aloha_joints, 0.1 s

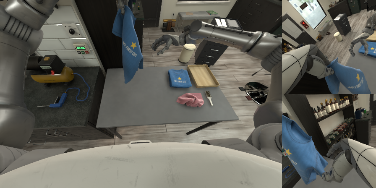R joints 70 64 -68 95 129 -31 21, 696 -134 317, -28 77 -57, 94 34 0, 54, tips 13 15 134, 24 86 135, 6 86 135, -12 86 131. L joints 86 41 -43 98 72 -91 39, 692 47 523, 0 1 -100, -86 51 0, 0, tips 17 -44 135, 24 -56 136, 8 -55 136, -11 -52 132. Torso joints 816. Base. Camera 127 -5 680, 54 -3 -84, -5 -100 0
[1.505, 0.718, -0.755, 1.710, 1.263, -1.589, 0.683, 0.00, 0.017, -0.044, 0.135, 0.024, -0.056, 0.136, 0.008, -0.055, 0.136, -0.011, -0.052, 0.132, 1.218, 1.118, -1.187, 1.659, 2.254, -0.544, 0.361, 0.52, 0.013, 0.015, 0.134, 0.024, 0.086, 0.135, 0.006, 0.086, 0.135, -0.012, 0.086, 0.131, 0.816, 0.000, 0.000, 0.000]

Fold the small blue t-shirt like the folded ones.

[1.491, 0.719, -0.722, 1.679, 1.331, -1.551, 0.529, 0.00, 0.020, -0.069, 0.125, 0.022, -0.040, 0.130, 0.006, -0.046, 0.132, -0.011, -0.052, 0.132, 1.218, 1.118, -1.187, 1.659, 2.255, -0.544, 0.361, 0.52, 0.013, 0.015, 0.133, 0.024, 0.086, 0.135, 0.006, 0.085, 0.135, -0.012, 0.086, 0.131, 0.816, 0.000, 0.000, 0.000]
